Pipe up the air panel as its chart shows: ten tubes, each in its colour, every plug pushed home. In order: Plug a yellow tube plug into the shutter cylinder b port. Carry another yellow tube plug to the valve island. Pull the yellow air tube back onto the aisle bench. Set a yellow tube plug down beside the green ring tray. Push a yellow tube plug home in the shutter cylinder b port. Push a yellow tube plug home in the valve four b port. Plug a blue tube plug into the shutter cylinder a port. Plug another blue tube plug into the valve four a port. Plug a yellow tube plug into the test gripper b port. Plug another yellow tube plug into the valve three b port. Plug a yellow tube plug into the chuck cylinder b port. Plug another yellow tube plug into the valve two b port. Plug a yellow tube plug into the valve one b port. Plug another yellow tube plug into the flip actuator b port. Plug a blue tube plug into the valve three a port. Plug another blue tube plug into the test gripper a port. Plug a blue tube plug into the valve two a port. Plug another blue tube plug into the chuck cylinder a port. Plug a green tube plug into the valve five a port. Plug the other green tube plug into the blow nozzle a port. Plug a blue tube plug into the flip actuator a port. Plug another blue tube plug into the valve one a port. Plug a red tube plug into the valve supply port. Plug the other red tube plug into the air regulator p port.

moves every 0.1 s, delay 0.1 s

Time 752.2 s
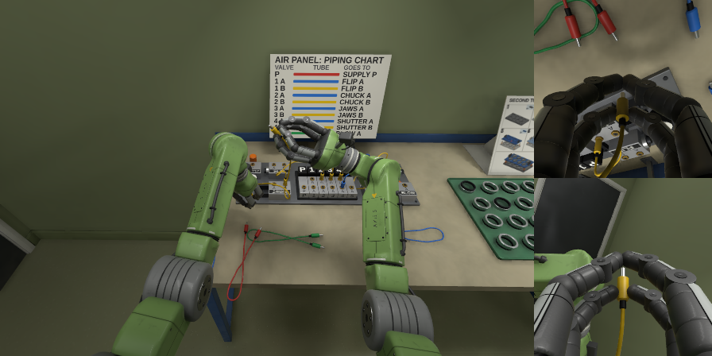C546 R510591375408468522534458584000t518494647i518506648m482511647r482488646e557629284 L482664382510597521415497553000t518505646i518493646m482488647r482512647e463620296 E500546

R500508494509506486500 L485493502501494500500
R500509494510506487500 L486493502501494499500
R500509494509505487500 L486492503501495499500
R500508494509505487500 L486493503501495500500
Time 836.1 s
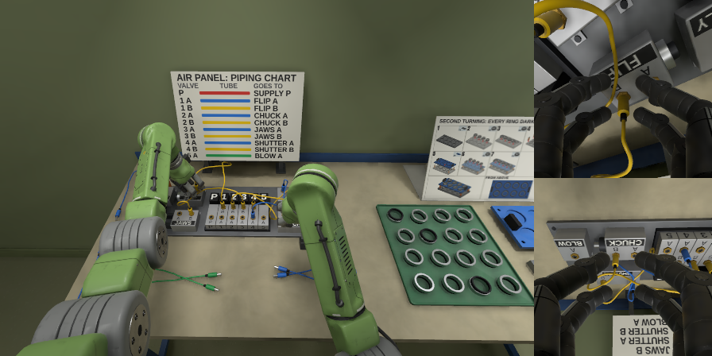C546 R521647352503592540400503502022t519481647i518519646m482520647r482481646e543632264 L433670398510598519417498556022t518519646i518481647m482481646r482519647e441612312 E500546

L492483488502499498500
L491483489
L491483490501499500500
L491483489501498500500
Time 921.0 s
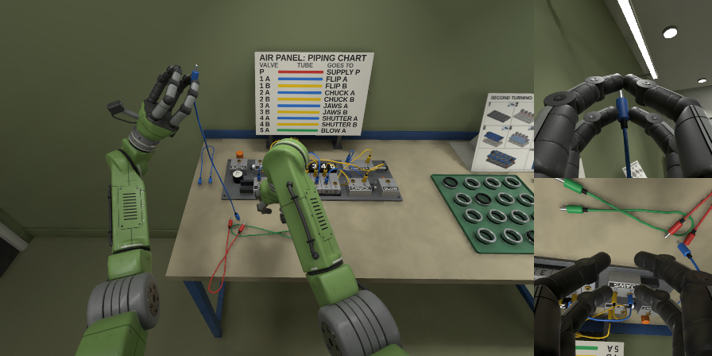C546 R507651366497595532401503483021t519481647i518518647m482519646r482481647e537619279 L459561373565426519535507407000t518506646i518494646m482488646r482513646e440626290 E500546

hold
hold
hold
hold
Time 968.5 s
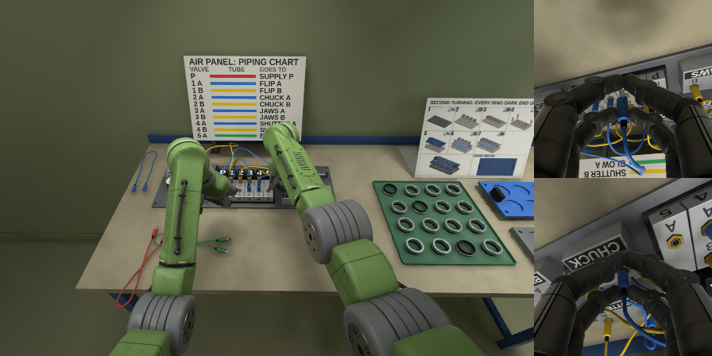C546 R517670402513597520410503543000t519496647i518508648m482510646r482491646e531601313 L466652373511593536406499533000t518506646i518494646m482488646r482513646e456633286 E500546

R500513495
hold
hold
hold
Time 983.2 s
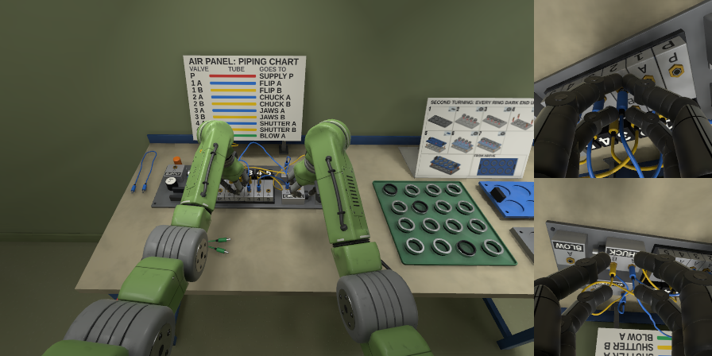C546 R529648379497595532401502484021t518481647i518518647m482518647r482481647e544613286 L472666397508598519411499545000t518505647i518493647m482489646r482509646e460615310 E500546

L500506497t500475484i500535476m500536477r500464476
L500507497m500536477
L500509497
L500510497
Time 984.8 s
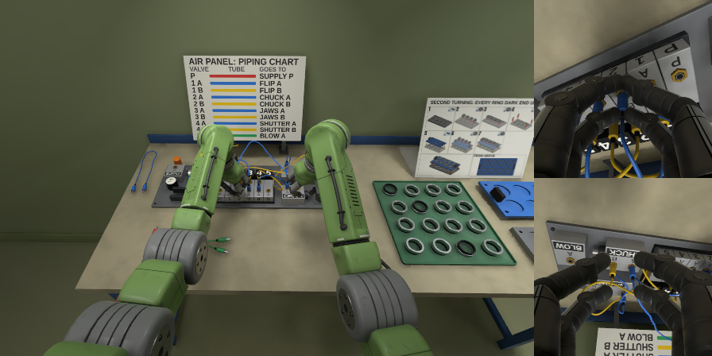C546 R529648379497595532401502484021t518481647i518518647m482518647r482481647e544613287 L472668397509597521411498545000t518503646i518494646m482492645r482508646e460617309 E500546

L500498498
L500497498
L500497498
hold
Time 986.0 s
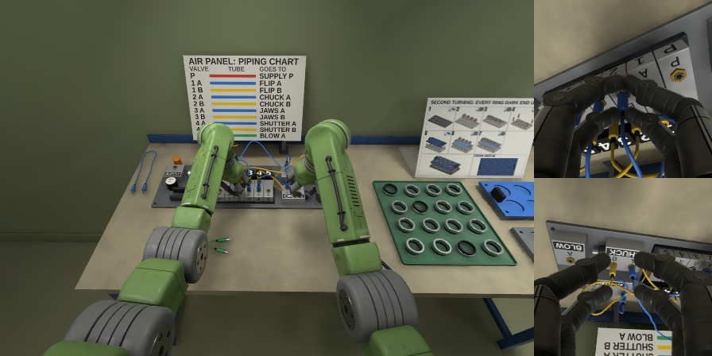C546 R529647379497595532401502484021t518481647i518518647m482518647r482481647e544613286 L472668397508598519411498545004t518511646i518491645m482489646r482512646e460616309 E500546

Lm500495500r500505500
Lm500499500r500501500
hold
hold
L499497496501500500500
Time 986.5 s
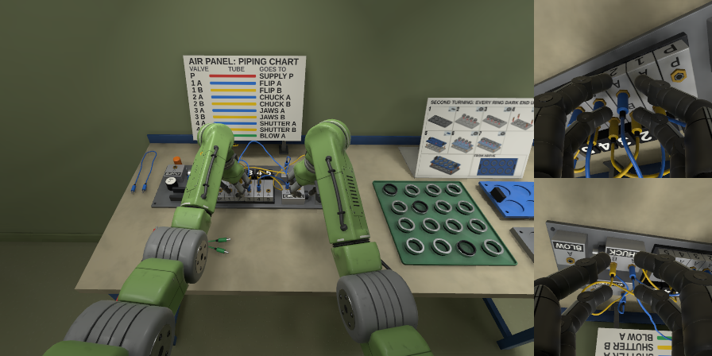C546 R529648379497595532401502484021t518481647i518518647m482518647r482481647e544613286 L472668397508598519411499545019t518518647i518482647m482482646r482518647e460616309 E500546

L497493493502501500500
L495490489502501499500
L493488486502500499500
L493487485502499498500
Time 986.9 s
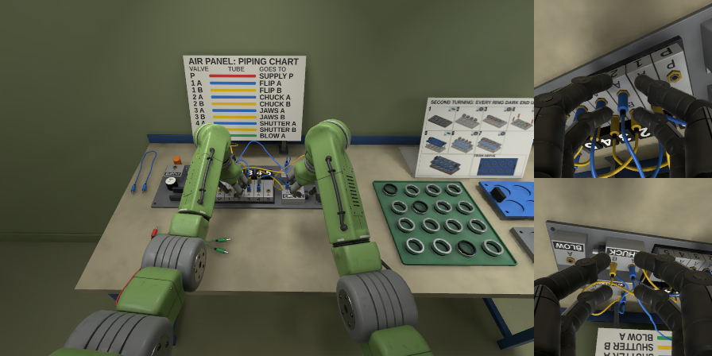C546 R529648379497595532401502484021t518481647i518518647m482518647r482481647e544613286 L470665394509597522411498546020t518518647i518482647m482482646r482518647e459619307 E500546

L493486486502498497500
L494486486501498497500
L494486486501498496500t500499500i500501500r500499500
L492488485500497495500m500501500
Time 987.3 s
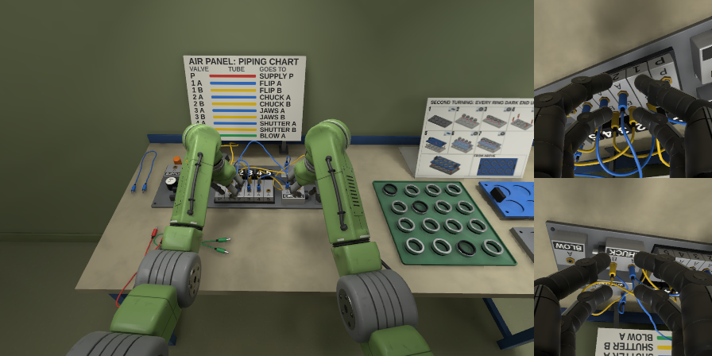C546 R529648379497595532401502483021t518481647i518518647m482518647r482481647e544613286 L468660388512596525410500544020t518518647i518482647m482482646r482518647e457623301 E500546

L490491484500496494500
L490492483499495492500
L489493483499493491500
L489494484498492490500
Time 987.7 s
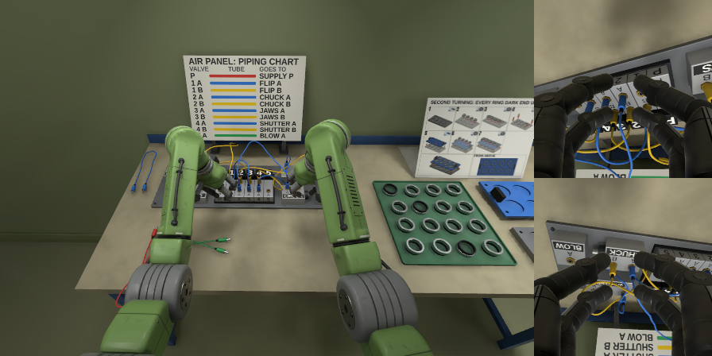C546 R529648379497595532401502483021t518481647i518518647m482518647r482481647e544613286 L464656382520594526408509537018t518517647i518483646m482483646r482517647e453626296 E500546

L490496485498491490500
L491496487498491490500
L491498488498491490500
L491499489497492490500
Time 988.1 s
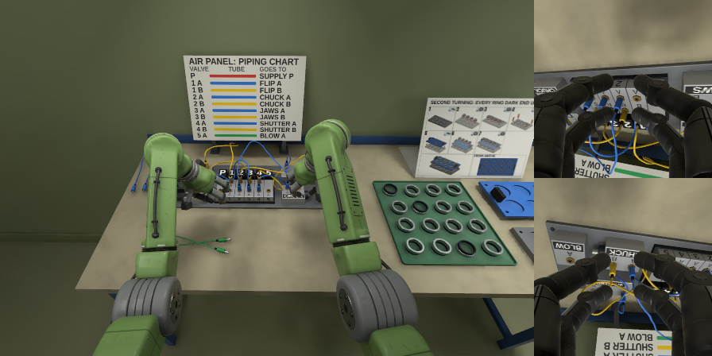C546 R529648379497595532401502483021t518481647i518518647m482518647r482481647e544613286 L461655376530592527406523525018t518517647i518483646m482483646r482517647e449628290 E500546

L492499490498493491500
L494499491498494492500
L496499493499495494500
L498499496
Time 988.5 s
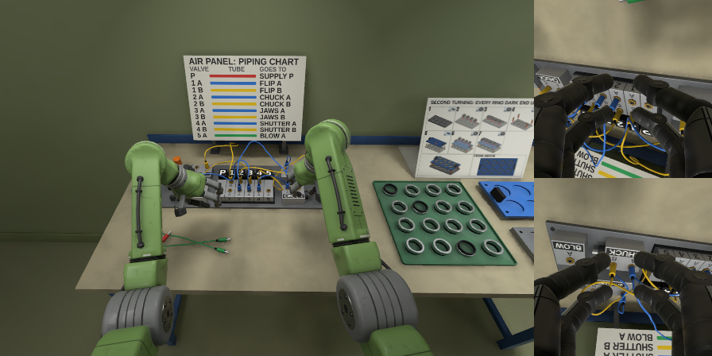C546 R529648379497595532401502484021t518481647i518518647m482518647r482481647e544613286 L458655372538588528408535514018t518517647i518483646m482483646r482517647e446629286 E500546

hold
hold
hold
B502504500
B509514500
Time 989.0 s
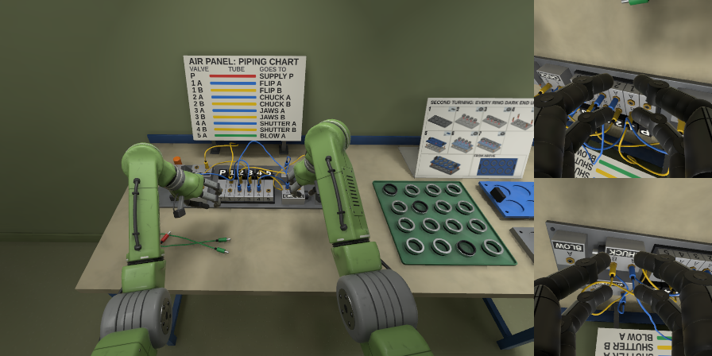C546 R529648379497595532401502484021t518481647i518518647m482518647r482481647e544613286 L458655372539588528408537513018t518517647i518483646m482483646r482517647e446630285 E500546

B517526500
B521532499
L493504503499500499500 B519529500
B511517500
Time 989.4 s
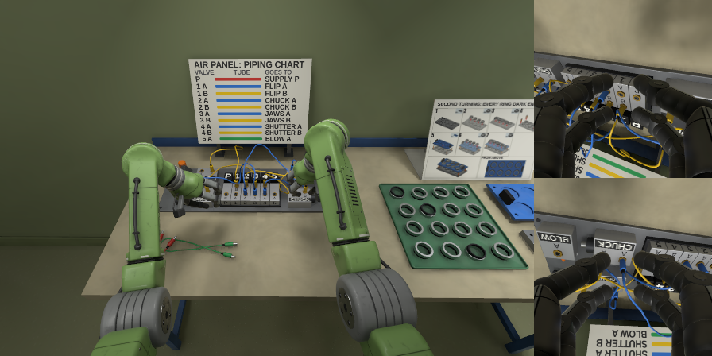C545 R528647380496595532401502483021t518481647i518518647m482518647r482481647e542613288 L457655373538588529408536513018t518517647i518483646m482483646r482517647e443630287 E500546

hold
hold
L511492492
hold
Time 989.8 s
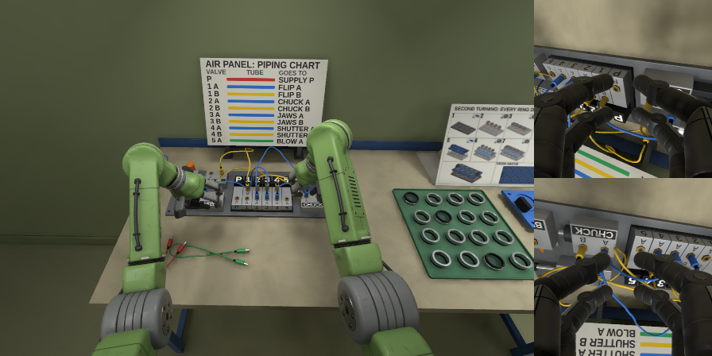C546 R531647378497595532401503484021t518481647i518518647m482518647r482481647e547613284 L460655370539588528408537513018t518517647i518483646m482483646r482517647e448630283 E500546

hold
L492504505
hold
hold
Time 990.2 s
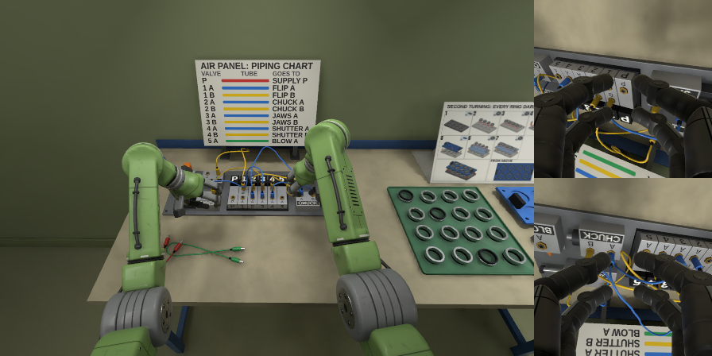C546 R529648379497595531401502483021t518481647i518518647m482518647r482481647e544613287 L457655372539588528408537513018t518517647i518483646m482483646r482517647e445630286 E500546

hold
hold
L505499495499498498500
L506501493496495496500
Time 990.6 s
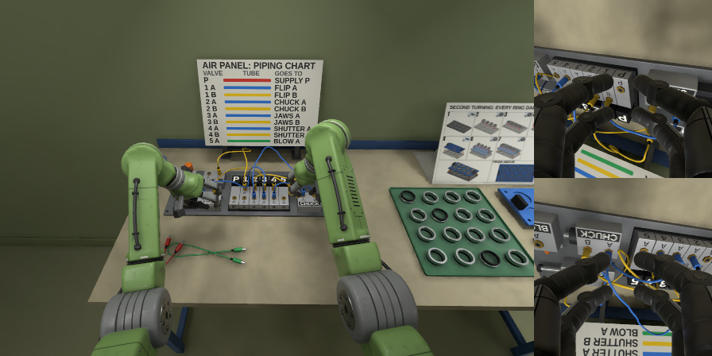C546 R529647379497595532401502484021t518481647i518518647m482518647r482481647e544613286 L458655371539588528408537513018t518517647i518483646m482483646r482517647e445630286 E500546

L508503489494493493500
L511503485493491490500
L513503483492490489500
L514503482490490489500
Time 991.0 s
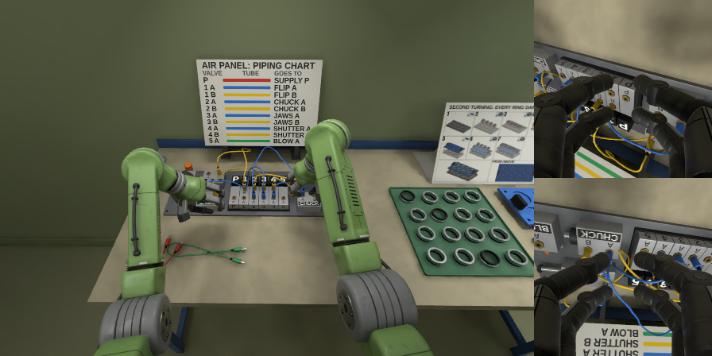C546 R529648379497595531401502484021t518481647i518518647m482518647r482481647e544613286 L462656367544586526411546501018t518517647i518483646m482483646r482517647e446631282 E500546

L514503483490491489500
L512503484489492490500
L511504484489492490500
L510504485488492490500
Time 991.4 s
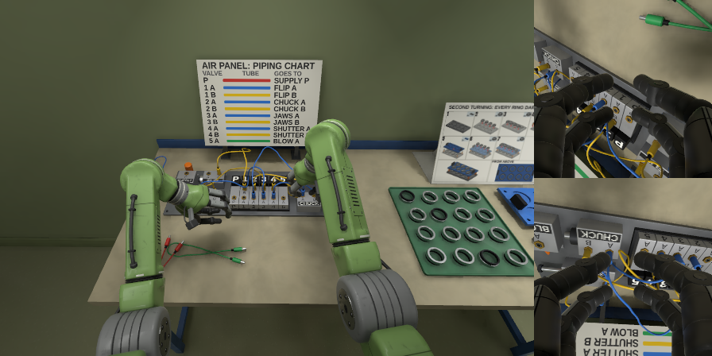C546 R529647379497595532401502484021t518481647i518518647m482518647r482481647e544613287 L468657360554582520420557482018t518517647i518483646m482483646r482517647e446631278 E500546

L509505485487492490500
L508504486487492491500
L507505486487492491500
L507505487487493491500
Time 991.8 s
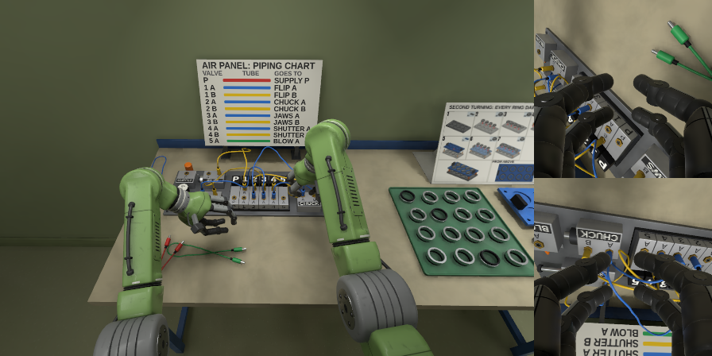C546 R529648379497595532401502484021t518481647i518518647m482518647r482481647e544613286 L473659353564576513433563459018t518517647i518483646m482483646r482517647e447631273 E500546

L506505488487494491500
L505505488486494492500
L504505488486494492500
L503504488485494492500
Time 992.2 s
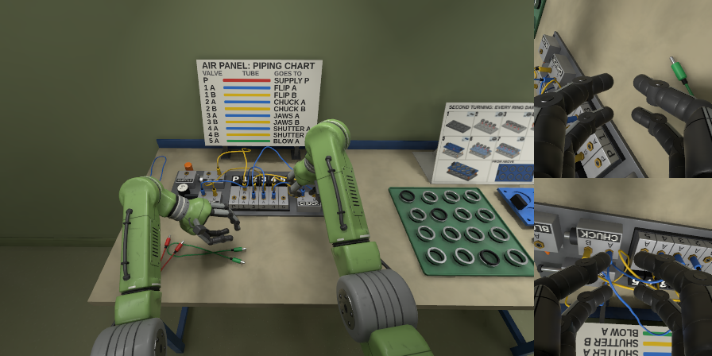C546 R529648379497595532401502484021t518481647i518518647m482518647r482481647e544613287 L476660348572569505446560441018t518517647i518483646m482483646r482517647e446631272 E500546

L503505487485495493500
L504505488485495493500
L504505488485496494500
L503505489484496494500
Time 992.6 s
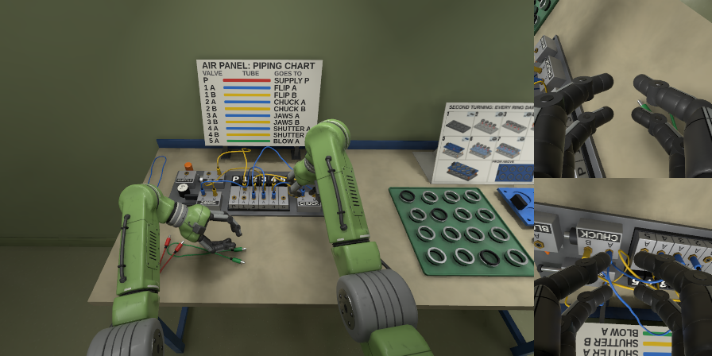C546 R529648379497595532401502484021t518481647i518518647m482518647r482481647e544613287 L477661344578563497456552427018t518517647i518483646m482483646r482517647e446630272 E500546

L502506490484497494500
L502507492484497495500
L502508493483497496500
L501508494483497496500
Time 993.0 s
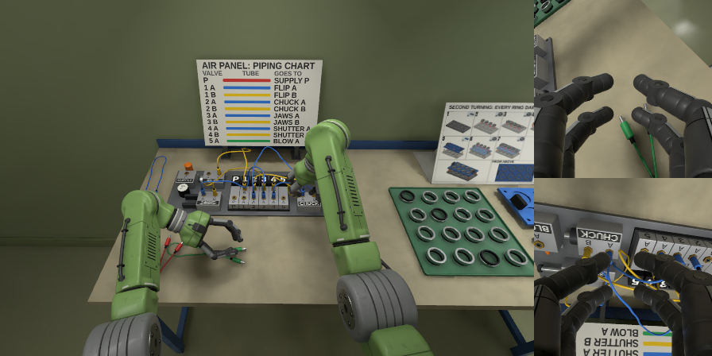C546 R529648379497595532401502484021t518481647i518518647m482518647r482481647e544613287 L479663340583554488464537414018t518517647i518483646m482483646r482517647e445628274 E500546

L501510495483498497500
L501511498484499498500
L501514500484499499500
L500517501485499500500
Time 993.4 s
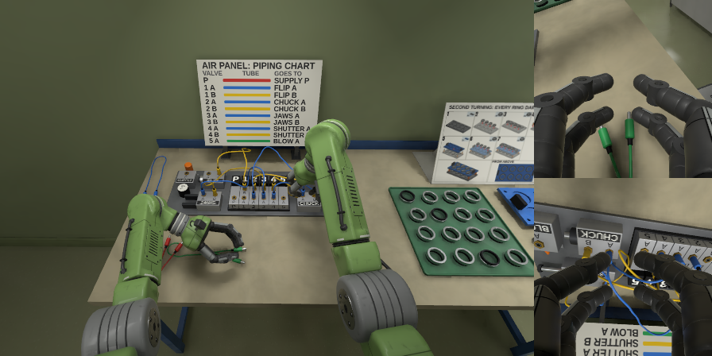C546 R529647379497595532401502484021t518481647i518518647m482518647r482481647e544613287 L479667339586546478468516407018t518517647i518483646m482483646r482517647e443625280 E500546

L500516501489500501500
L500512501493500501500
L501506500496500501500
hold
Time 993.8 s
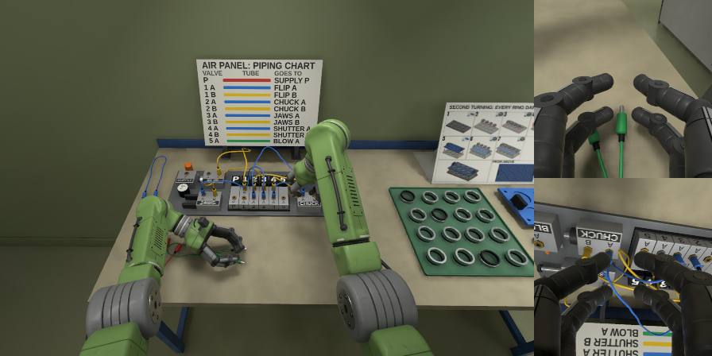C546 R529648379497595532401502484021t518481647i518518647m482518647r482481647e544613286 L479673340586541471468500405018t518517647i518483646m482483646r482517647e442624287 E500546

hold
hold
L500501499
L499503499t500502500i500498500m500498500r500502500
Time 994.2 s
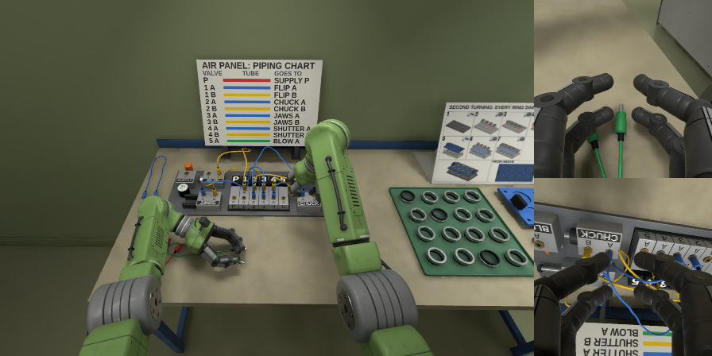C546 R529647379497595532401502484021t518481647i518518647m482518647r482481647e544613286 L479673340586541470468498405018t518517647i518483646m482483646r482517647e442624288 E500546

L499505499501499501500
L499505497
L499506495500500501500
L499505495500501501500
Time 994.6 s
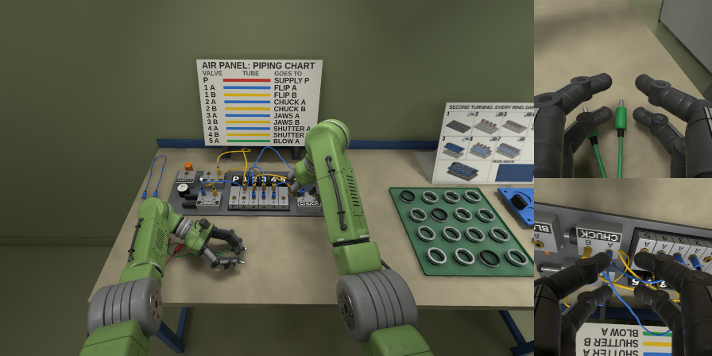C546 R529648379497595532401502484021t518481647i518518647m482518647r482481647e544613286 L479675339586542471469498405021t518519647i518482647m482481646r482519647e442625287 E500546

L499504494500502500500
L498502493500502500500e500504499
L498501492500503500500
L497501492500503499500
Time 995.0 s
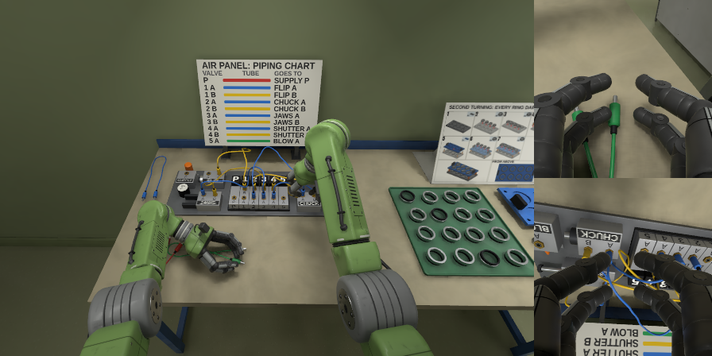C546 R529647379497595532401502484021t518481647i518518647m482518647r482481647e544613286 L478677337585542469467498406022t518519647i518481647m482481646r482519647e442626287 E500546

L497502491499504498500m500502500
L496502491499504498500
L496502492499504498500
L496502492498504498500m500504500
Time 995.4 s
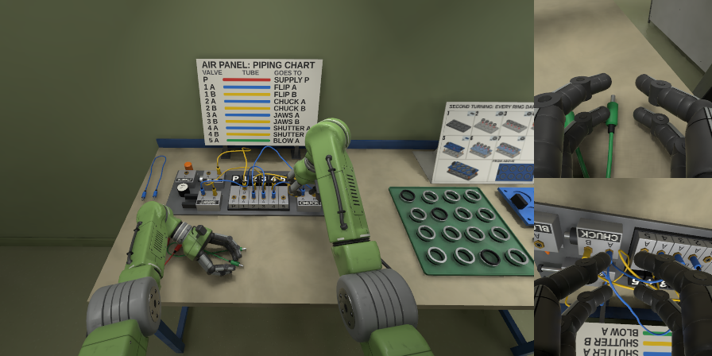C546 R529647379497595532401502484021t518481647i518518647m482518647r482481647e544613287 L476677335584541465462499408021t518519647i518481647m482479647r482519647e441625288 E500546

L497502493498503499500
L498499496499502499500m500501500
hold
L500499498500501500500m500499500
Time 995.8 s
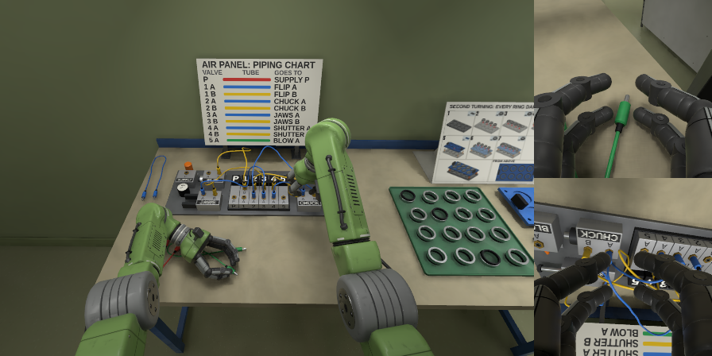C546 R529647379497595532401502484021t518481647i518518647m482518647r482481647e544613286 L475677333584538461458498409021t518519647i518481647m482483647r482519647e440623290 E500546

hold
hold
L500502501500506499500
L499503502499512499500
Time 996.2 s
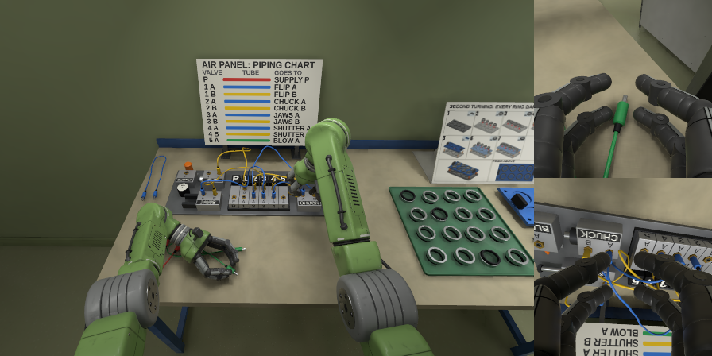C546 R529647379497595532401502484021t518481647i518518647m482518647r482481647e544613286 L475677332583538460457498410021t518519647i518481647m482482647r482519647e440623290 E500546

Re500495500 L499501502499510499500
hold
hold
Lm500499500
